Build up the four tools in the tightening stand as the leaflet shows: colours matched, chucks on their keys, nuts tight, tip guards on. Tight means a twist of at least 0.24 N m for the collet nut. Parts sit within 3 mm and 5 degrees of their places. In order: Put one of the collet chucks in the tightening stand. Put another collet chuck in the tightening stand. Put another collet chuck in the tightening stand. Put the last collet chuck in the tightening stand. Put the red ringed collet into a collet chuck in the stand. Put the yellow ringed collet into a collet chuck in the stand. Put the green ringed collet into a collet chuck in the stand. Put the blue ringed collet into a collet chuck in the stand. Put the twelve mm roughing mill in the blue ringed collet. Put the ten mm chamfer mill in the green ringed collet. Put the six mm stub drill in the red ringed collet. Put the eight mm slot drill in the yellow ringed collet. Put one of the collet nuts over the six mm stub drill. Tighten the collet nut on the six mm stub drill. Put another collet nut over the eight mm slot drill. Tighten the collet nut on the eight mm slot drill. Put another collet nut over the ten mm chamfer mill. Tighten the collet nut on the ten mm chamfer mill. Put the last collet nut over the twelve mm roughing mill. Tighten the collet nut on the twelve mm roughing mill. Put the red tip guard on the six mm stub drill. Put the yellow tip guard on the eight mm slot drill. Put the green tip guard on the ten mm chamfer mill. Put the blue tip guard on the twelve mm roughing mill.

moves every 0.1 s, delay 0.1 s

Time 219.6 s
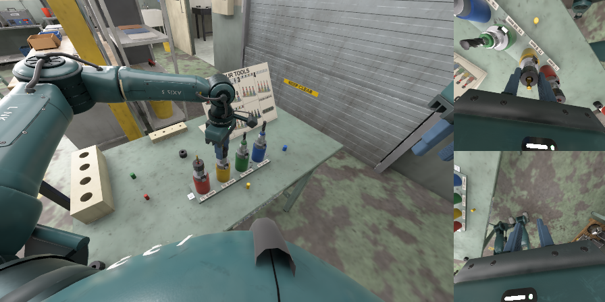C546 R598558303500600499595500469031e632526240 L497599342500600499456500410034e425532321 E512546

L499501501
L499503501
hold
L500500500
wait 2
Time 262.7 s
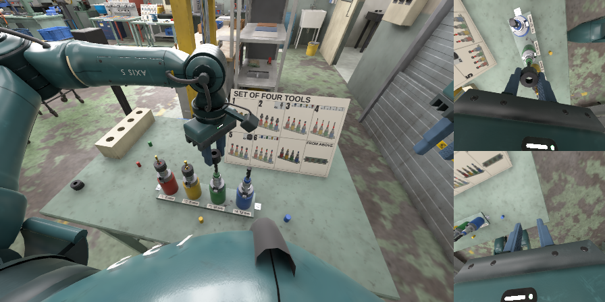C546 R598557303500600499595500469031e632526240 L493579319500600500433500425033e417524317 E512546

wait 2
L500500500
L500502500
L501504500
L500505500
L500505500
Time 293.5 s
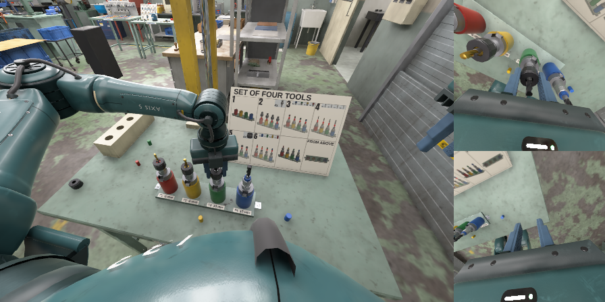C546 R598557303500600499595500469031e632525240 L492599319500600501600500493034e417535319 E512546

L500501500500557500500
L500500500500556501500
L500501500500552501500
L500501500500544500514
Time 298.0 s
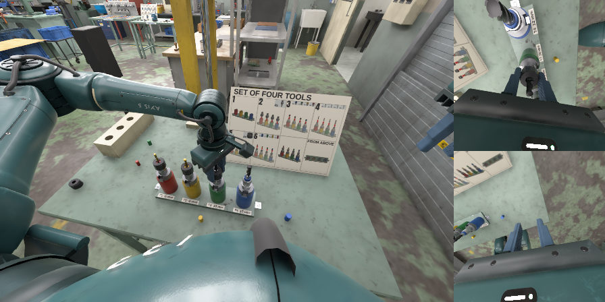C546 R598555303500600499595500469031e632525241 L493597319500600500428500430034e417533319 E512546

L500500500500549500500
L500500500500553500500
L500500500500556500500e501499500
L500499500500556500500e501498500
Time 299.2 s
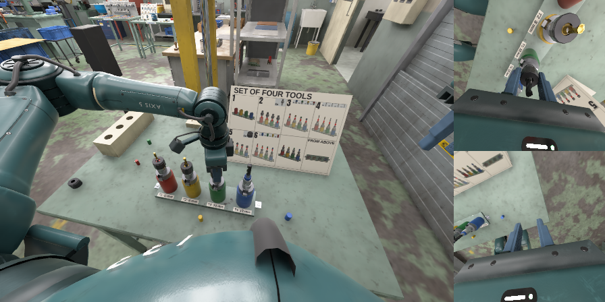C546 R598555303500600499595500469031e631525241 L492597318500600500508500600034e418534319 E512546

L500499500500556500500
L499499500500557500500
L499499500500557500500
L500499500500556500500e501498501
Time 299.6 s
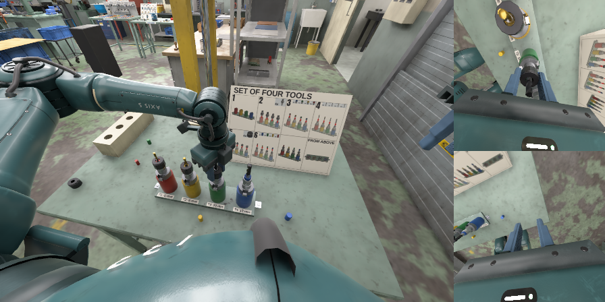C546 R598554303500600500595500469031e631525241 L492596319500600500579500561034e417534319 E512546

L500499500500556501500
L500499500500556501500
L500499500500556500500
L500499500500556500500
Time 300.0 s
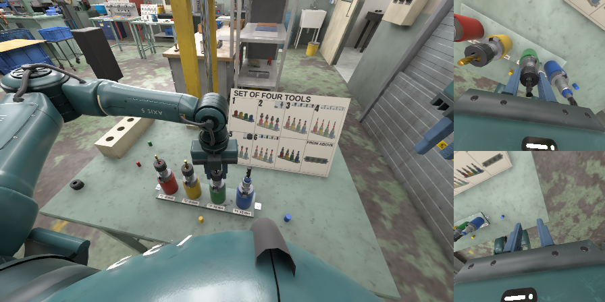C546 R598557303500600499595500469031e632526240 L492599319500600500599500483034e418536319 E512546

L500499500500556500500
L500499500500556500500
L500500500500552500500
L500500500500544500514e500497499
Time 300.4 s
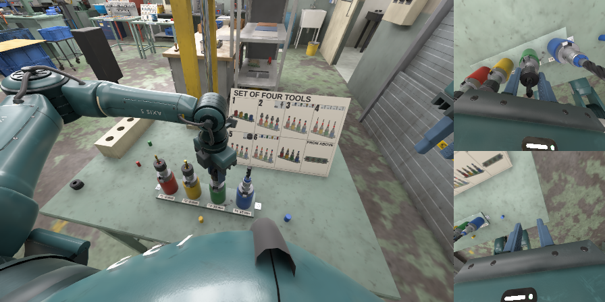C546 R598556303500600499595500469031e632525240 L492599319500600500556500417034e417537319 E512546

L500500500500527500508
hold
hold
L499501500500497501500
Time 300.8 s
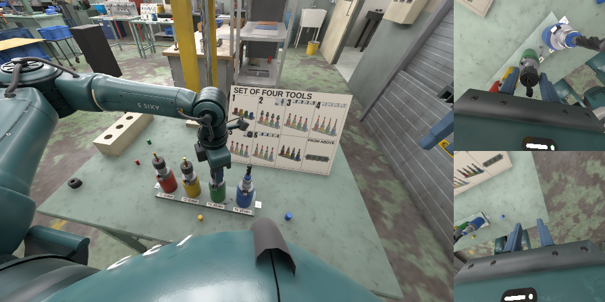C546 R598554303500600500595500469031e631525241 L492596319500600500535500406042e417534319 E512546

L500500500500479501500
L500500500500460500500
L500500500500448500500
L500500500500445500500
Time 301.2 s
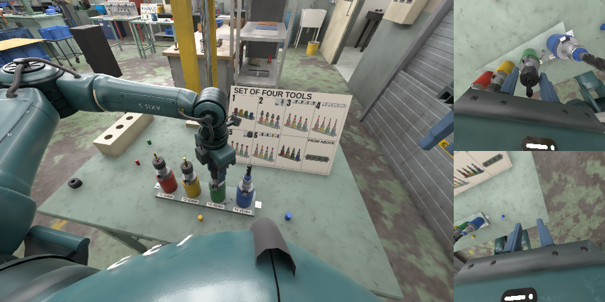C546 R598554303500600500595500469031e631525241 L492596319500600500575501434042e418534319 E512546

L500500500500444500500e499498500
L500500500500444500500e500497500
L500500500500443500500e500498500
L500500500500443500500e500499500
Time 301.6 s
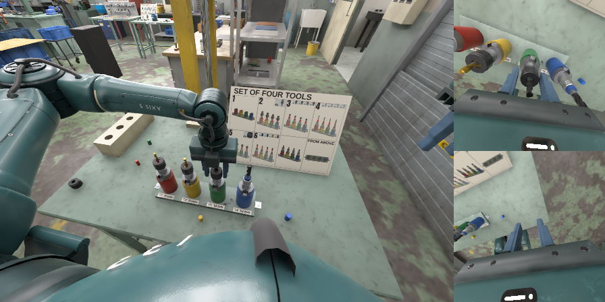C546 R598554303500600500595500469031e632525241 L492597319499600500599501512042e418534319 E512546

L500500500500444500500
L500500500501444500500
L500500499501443500500
L500500499500444500500
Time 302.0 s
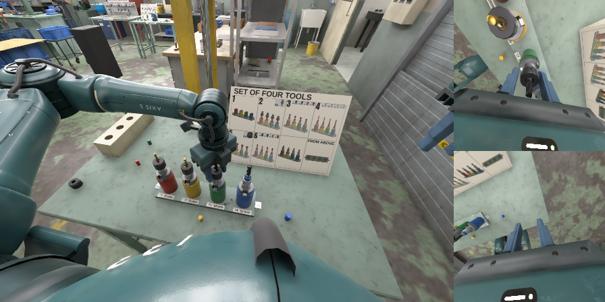C546 R598555303500600499595500469031e632525241 L492597318499600500549500587042e418534319 E512546

L500500500500444500500e500498500
L500500501500443500500e500496500
L501499500500443500500
L500500500500444500500
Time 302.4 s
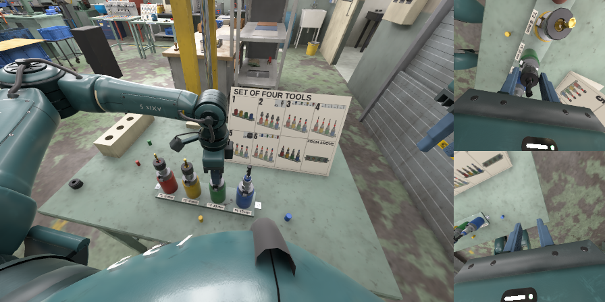C546 R598555303500600499595500469031e632525241 L492598318500600499469501595042e418534319 E512546

L500500500500444500500
L500500500500444500500
L500500500500444500500e501497500
L500500500500443501500e501496500
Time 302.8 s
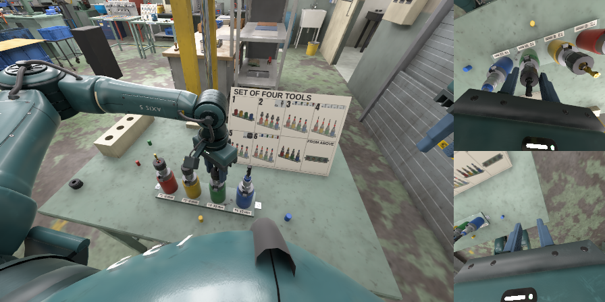C546 R598556303500600499595500469031e632525241 L492598318500600499409500541042e417535319 E512546

L500500500500443501500e501497500
L500500500500444500500
L500499501501444500500
L499500500500445500500
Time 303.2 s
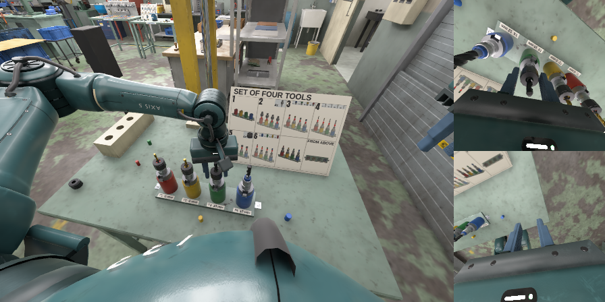C546 R598555303500600500595500469031e632525241 L493597319500600500408500460042e418533319 E512546

L500500499500452500500
L500500499500461500500
L500501500500477500500
hold
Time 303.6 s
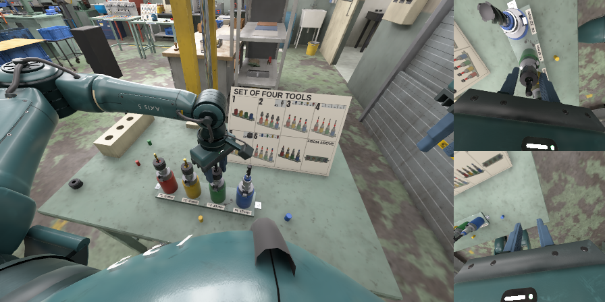C546 R598555303500600500595500469031e632525241 L493597319501600500437500423042e417534319 E512546

L500500500
L500500500500501501482
hold
L500500500500500500500
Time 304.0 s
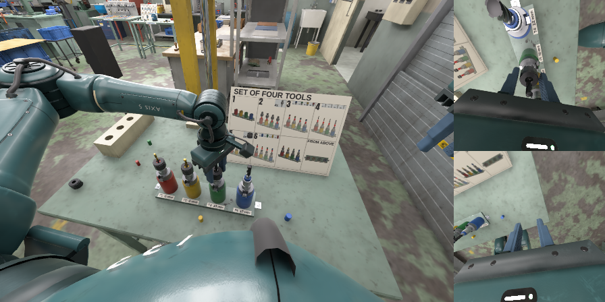C546 R598555303500600499595500469031e632525241 L493597319500600500436500423034e418534319 E512546

hold
hold
hold
L500500500500518500500e500497500
L500500500500536500500e500497500
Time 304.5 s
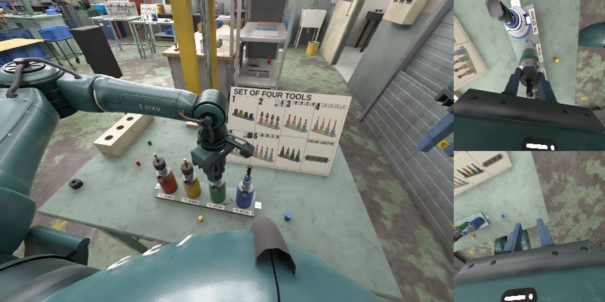C546 R598555303500600499595500469031e632525241 L493597319500600500434500425033e418533319 E512546

L500500499500547500500e500499500
L500500499499552500500e499501500
L500500499499554500500e499501500
L500500499499554500500e500501500
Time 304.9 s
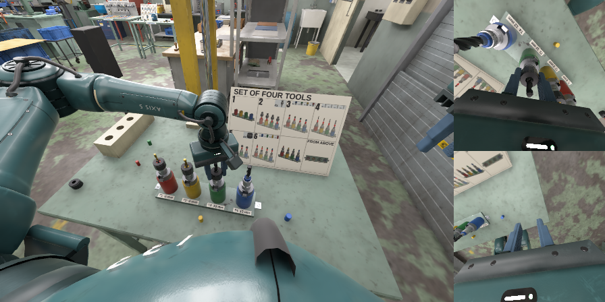C546 R598555303500600499595500469031e632525241 L493597319500600500401500486033e418533319 E512546

L500500499499554500500e500501500
L500500499499554500500e499501500
L500500499499554500500e500501500
L500500499499554500500e499501500
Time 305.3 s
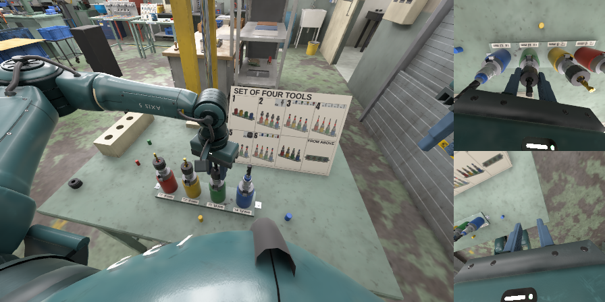C546 R598554303500600499595500469031e631525241 L492597318500600500421500561033e418533319 E512546

L500500499499555500500e499501500
L500500499499555500500e501501500
L500500499499554501500e501501501
L500500500499554501500e501501501
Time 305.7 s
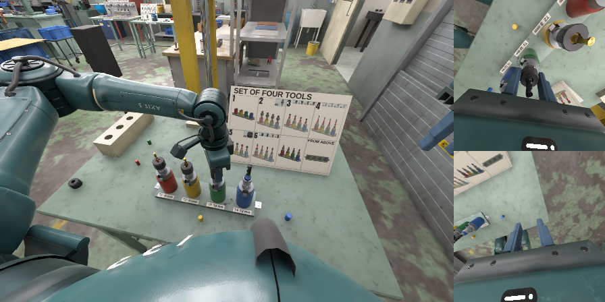C546 R598554303500600499595500469031e631525241 L492597318500600500499500600033e418533319 E512546

L499500500499554500500e500501500
L499500500499554500500e500501500
L500500500500554501500e501500501
L500500500500554501500e502500501
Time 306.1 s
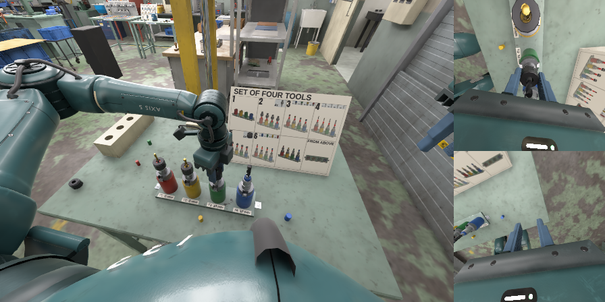C546 R598556303500600499595500469031e632525241 L492599319500600500571500571033e418535319 E512546

L500500501500554501500e500500500
L500500501500555500500
L500500501500555500500
L500500501500553501500
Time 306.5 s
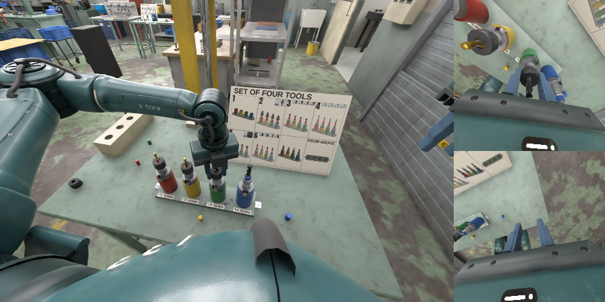C546 R598554303500600500595500469031e631525241 L492597319500600500600500508033e417534319 E512546

L500500501500549501500e501498501
L500500501500544500500e500497500
L500500501501535500500
L500500501501526500500
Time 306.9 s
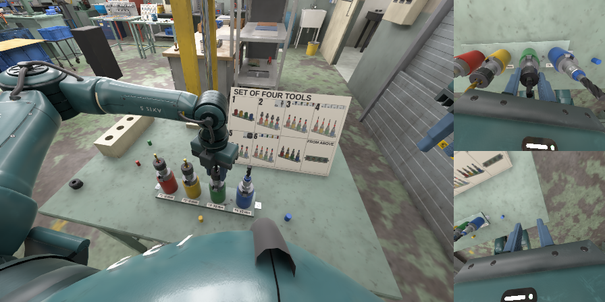C546 R598555303500600499595500469031e632525241 L492597319500600500582500443033e418534319 E512546

L500500501500521500500
L500500501501520500500
L500500501501520500500
L500500501500520500500
